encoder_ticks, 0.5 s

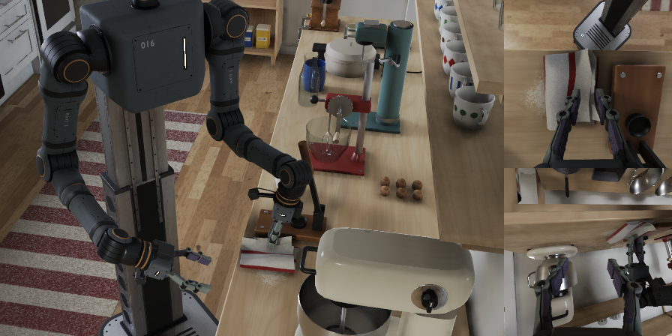R joints -13 11 100 70 -62 -66, 447 -93 1005, 41 78 -48, -82 54 18, 70. L joints -1 -4 98 4 -107 48, 379 164 947, -18 -14 -97, -73 69 3, 28. Torso joints 934. Camera 1395 -634 2078, -67 48 -57, 57 82 1
1897,2177,3185,2846,1337,1292,70,2036,2002,3166,2097,826,2596,28,934

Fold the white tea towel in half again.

1898,2176,3185,2845,1337,1292,70,1974,1966,3326,2036,830,2564,68,934
